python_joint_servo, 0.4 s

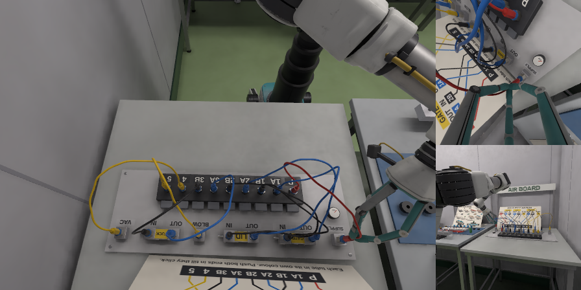R joints 109 13 -115 75 -109 80 152, 727 -86 105, 49 -39 -78, 5 91 -42, 0, tips 0 -4 200, 3 4 200, -4 5 200. Torso joints 306. Base. Camera 762 -381 654, -43 0 -90, 3 100 -1
arm.servo_j([1.910, 0.226, -2.009, 1.317, -1.901, 1.399, 2.645])
arm.gripper.move(0.000)
arm.move_thumb(0.000, -0.004, 0.200)
arm.move_index(0.003, 0.004, 0.200)
arm.move_middle(-0.004, 0.005, 0.200)
torso.move(0.306)
base.move(0.000, 0.000, 0.000)

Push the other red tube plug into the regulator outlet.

arm.servo_j([1.910, 0.226, -2.008, 1.317, -1.901, 1.399, 2.644])
arm.gripper.move(0.028)
arm.move_thumb(0.000, 0.017, 0.191)
arm.move_index(-0.019, -0.011, 0.188)
arm.move_middle(0.019, -0.011, 0.188)
